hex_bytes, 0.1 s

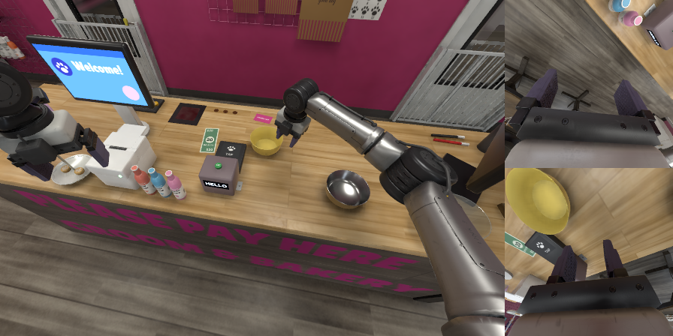R 120 500 501, -7 99 7, 77 10 -62, 45. L -354 321 250, 0 100 0, 95 0 32, 94. Camera 677, 0 80 60, 100 0 0

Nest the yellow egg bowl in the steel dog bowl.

83D78A8A381681B8D384E800800800800800800000
